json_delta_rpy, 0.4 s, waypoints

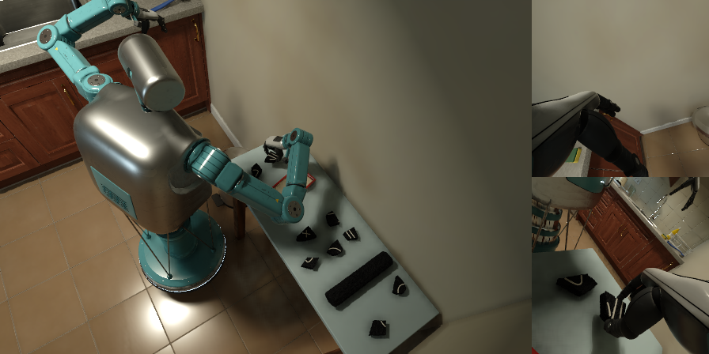R 409 -258 862, 0 0 -100, 9 100 0, 24, tips 15 20 124, 16 73 125, 6 44 64. L 431 368 1130, 0 0 -100, -100 0 0, 96, tips 15 12 123, 21 -106 124, 4 -106 125. Base. Camera -322 -654 2055, 45 26 -86, 58 -81 6

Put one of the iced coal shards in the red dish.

{"right": {"position": {"x": -0.2, "y": -43.0, "z": 28.7}, "rotation": {"roll": 0.2, "pitch": 0.3, "yaw": -4.7}, "grip": 0.09, "thumb": {"thumb_x": 0.7, "thumb_y": 12.5, "thumb_z": -2.6}, "index": {"index_x": 1.3, "index_y": -12.8, "index_z": -2.4}, "middle": {"middle_x": 0.0, "middle_y": 0.5, "middle_z": -1.1}}, "left": {"position": {"x": 0.0, "y": -0.1, "z": 0.0}}}
